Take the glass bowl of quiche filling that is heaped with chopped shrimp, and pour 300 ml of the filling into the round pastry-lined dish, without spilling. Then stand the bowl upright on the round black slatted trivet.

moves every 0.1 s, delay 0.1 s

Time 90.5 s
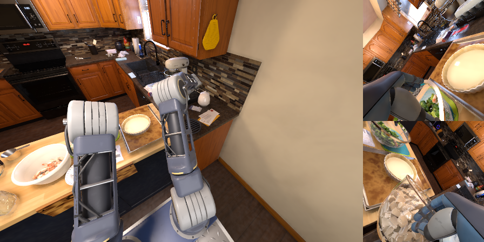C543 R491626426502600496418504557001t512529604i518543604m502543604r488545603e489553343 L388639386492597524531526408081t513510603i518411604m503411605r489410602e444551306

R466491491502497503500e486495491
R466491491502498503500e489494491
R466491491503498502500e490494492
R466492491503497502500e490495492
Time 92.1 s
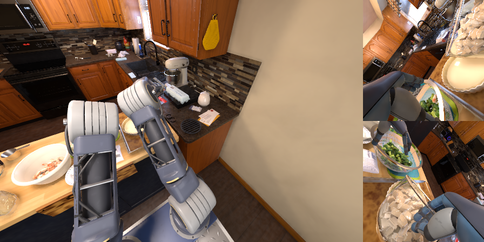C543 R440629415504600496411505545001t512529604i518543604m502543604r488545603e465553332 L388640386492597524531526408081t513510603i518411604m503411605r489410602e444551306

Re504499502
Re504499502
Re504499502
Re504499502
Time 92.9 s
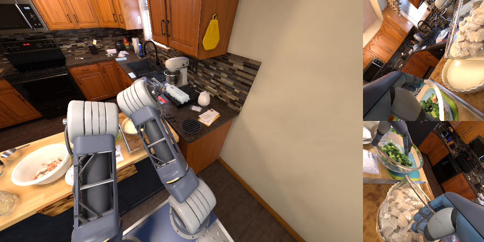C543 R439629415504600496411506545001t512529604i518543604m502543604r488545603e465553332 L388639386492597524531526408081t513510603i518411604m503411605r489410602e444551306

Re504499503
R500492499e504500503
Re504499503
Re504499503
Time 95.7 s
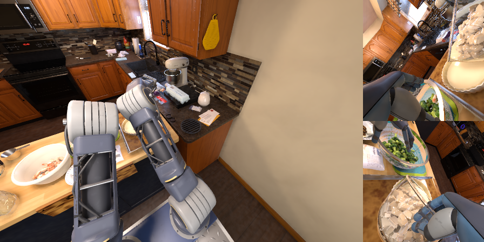C543 R436628417518598489413521543001t512530604i518543604m502543604r488545603e462558334 L388639386492597524531526408081t513510603i518411604m503411605r489410602e444551306

Re500502504
R499491500501501501500
hold
R498492499501500501500
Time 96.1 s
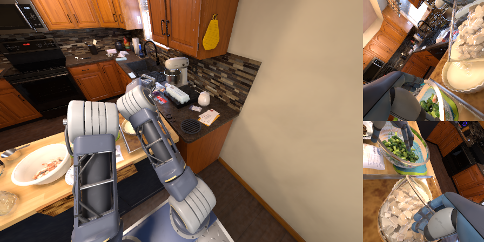C543 R436629417520597488413524544000t512530604i518543604m502543604r488545603e461559335 L388639386492597524531526408081t513510603i518411604m503411605r489410602e444551306

hold
R499492499501500501500
hold
hold
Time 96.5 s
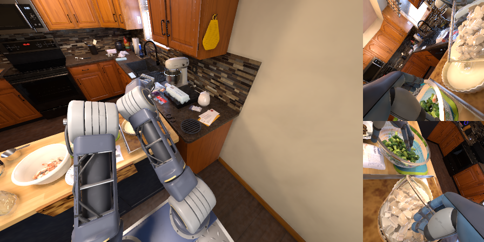C543 R436628417521597487414525544000t512530604i518543604m502543604r488545603e461560335 L388639386492597524531526408081t513510603i518411604m503411605r489410602e444551306

hold
hold
hold
hold
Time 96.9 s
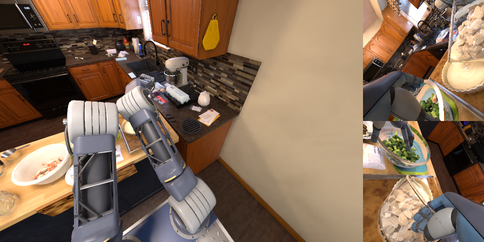C543 R436628417521597487414525544000t512530604i518543604m502543604r488545603e461560335 L388639386492597524531526408081t513510603i518411604m503411605r489410602e444551306

hold
hold
hold
hold
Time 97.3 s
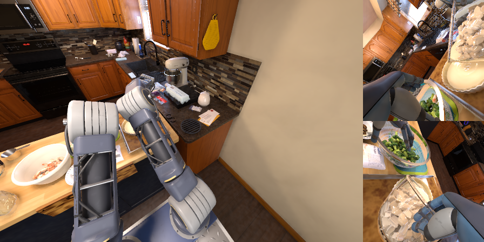C543 R436628417521597487414525544000t512530604i518543604m502543604r488545603e461560335 L388639386492597524531526408081t513510603i518411604m503411605r489410602e444551306

hold
hold
hold
hold
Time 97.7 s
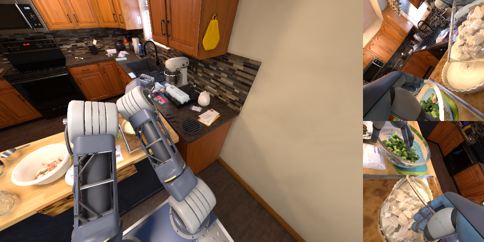C543 R436628417521597487414525544000t512530604i518543604m502543604r488545603e461560335 L388639386492597524531526408081t513510603i518411604m503411605r489410602e444551306

hold
hold
hold
hold
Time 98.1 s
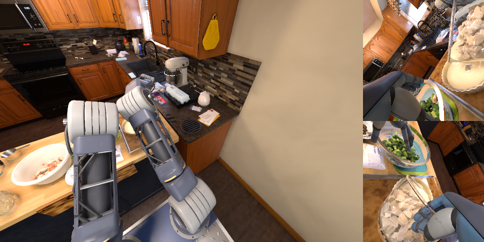C543 R436628417521597487414525544000t512530604i518543604m502543604r488545603e461560335 L388639386492597524531526408081t513510603i518411604m503411605r489410602e444551306

hold
hold
hold
hold
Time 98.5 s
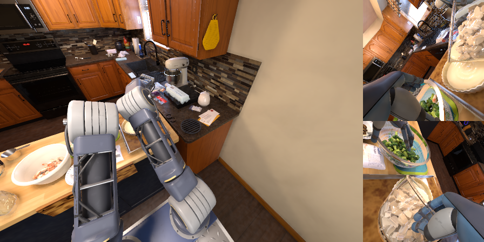C543 R436628417521597487414525544000t512530604i518543604m502543604r488545603e461560335 L388639386492597524531526408081t513510603i518411604m503411605r489410602e444551306

hold
hold
hold
hold
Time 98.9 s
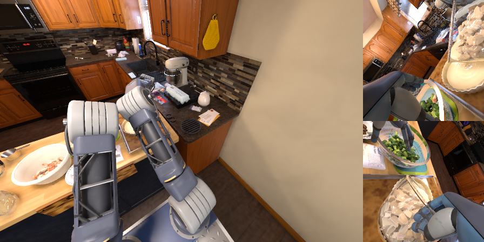C543 R436628417521597487414525544000t512530604i518543604m502543604r488545603e461560335 L388639386492597524531526408081t513510603i518411604m503411605r489410602e444551306

hold
hold
hold
hold
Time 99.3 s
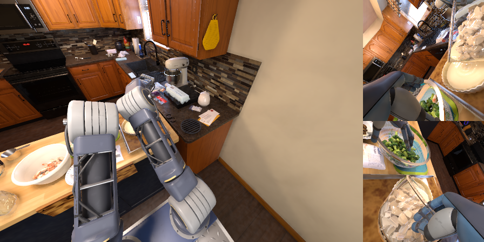C543 R436628417521597487414525544000t512530604i518543604m502543604r488545603e461560335 L388639386492597524531526408081t513510603i518411604m503411605r489410602e444551306

hold
hold
hold
hold
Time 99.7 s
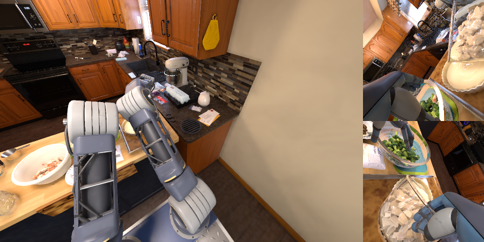C543 R436628417521597487414525544000t512530604i518543604m502543604r488545603e461560335 L388639386492597524531526408081t513510603i518411604m503411605r489410602e444551306

hold
hold
hold
hold
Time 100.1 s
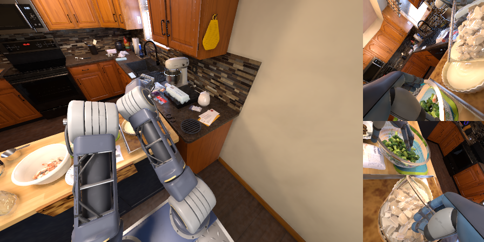C543 R436628417521597487414525544000t512530604i518543604m502543604r488545603e461560335 L388639386492597524531526408081t513510603i518411604m503411605r489410602e444551306

hold
hold
hold
hold
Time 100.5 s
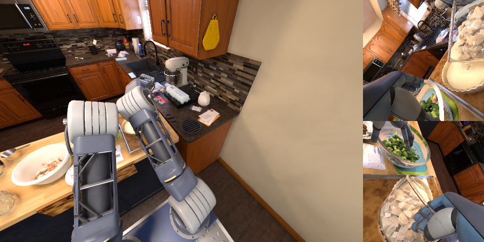C543 R436628417521597487414525544000t512530604i518543604m502543604r488545603e461560335 L388639386492597524531526408081t513510603i518411604m503411605r489410602e444551306

hold
hold
hold
hold
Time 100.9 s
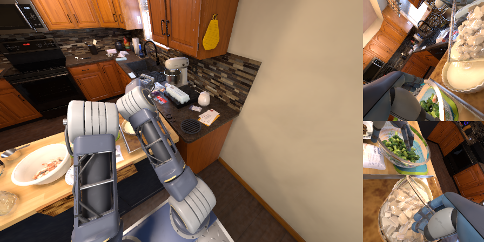C543 R436628417521597487414525544000t512530604i518543604m502543604r488545603e461560335 L388639386492597524531526408081t513510603i518411604m503411605r489410602e444551306

hold
hold
hold
hold
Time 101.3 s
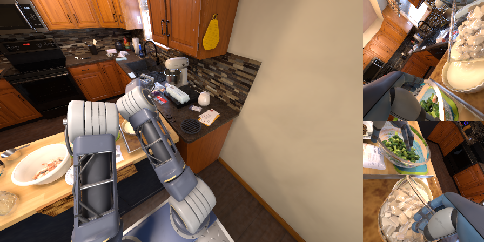C543 R436628417521597487414525544000t512530604i518543604m502543604r488545603e461560335 L388639386492597524531526408081t513510603i518411604m503411605r489410602e444551306

hold
hold
hold
hold
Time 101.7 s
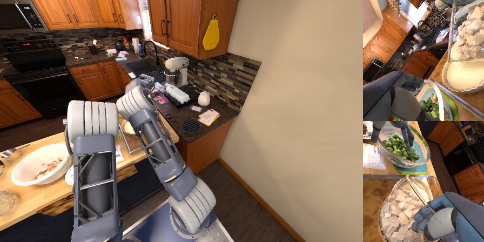C543 R436628417521597487414525544000t512530604i518543604m502543604r488545603e461560335 L388639386492597524531526408081t513510603i518411604m503411605r489410602e444551306

hold
hold
hold
hold
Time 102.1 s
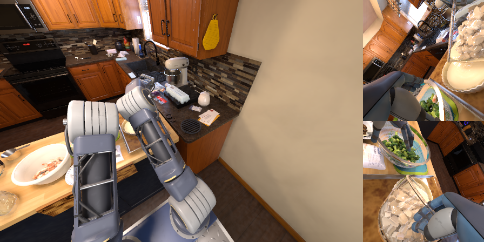C543 R436628417521597487414525544000t512530604i518543604m502543604r488545603e461560335 L388639386492597524531526408081t513510603i518411604m503411605r489410602e444551306

hold
hold
hold
hold
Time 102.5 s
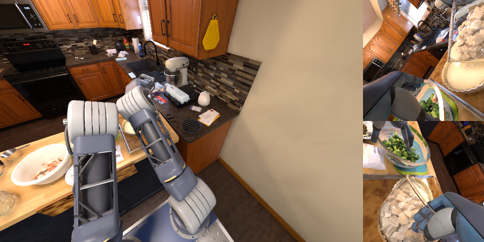C543 R436628417521597487414525544000t512530604i518543604m502543604r488545603e461560335 L388639386492597524531526408081t513510603i518411604m503411605r489410602e444551306

hold
hold
hold
hold
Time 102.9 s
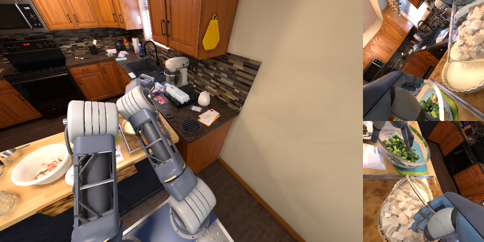C543 R435628417521597487413525544000t512530604i518543604m502543604r488545603e461560335 L388639386492597524531526408081t513510603i518411604m503411605r489410602e444551306

hold
hold
hold
hold
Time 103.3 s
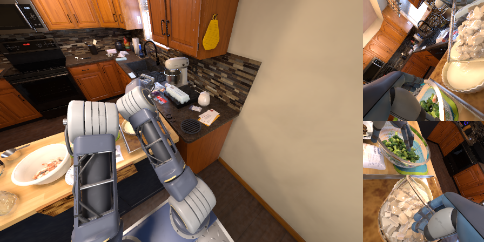C543 R436628417521597487413525544000t512530604i518543604m502543604r488545603e461560335 L388639386492597524531526408081t513510603i518411604m503411605r489410602e444551306

hold
hold
hold
hold
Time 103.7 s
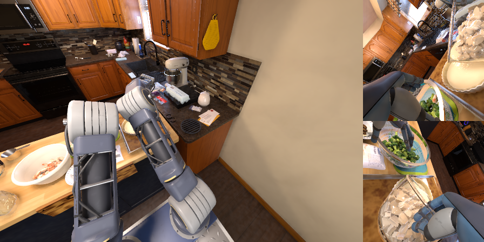C543 R435628417521597487413525544000t512530604i518543604m502543604r488545603e461560335 L388639386492597524531526408081t513510603i518411604m503411605r489410602e444551306

hold
hold
hold
hold
